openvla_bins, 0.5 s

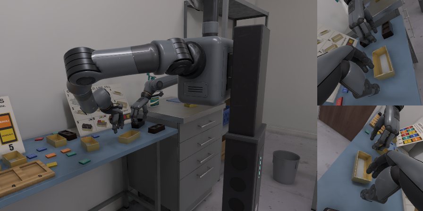R -109 87 1228, -1 98 19, -74 12 -67, 41, tips 17 18 124, 26 76 125, 6 75 125, -13 40 67. L -209 117 1088, 4 95 30, -22 30 -93, 40, tips 17 -19 123, 26 -75 125, 6 -75 125, -13 -40 67. Base. Camera 1229, -2 -98 -21

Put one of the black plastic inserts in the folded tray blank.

128 128 128 128 128 128 255 128 106 126 130 149 126 128 151 128 124 178 171 128 128 128 128 128 128 106 128 128 128 128 128 128 128 128 128 128 128 128 128 128 128
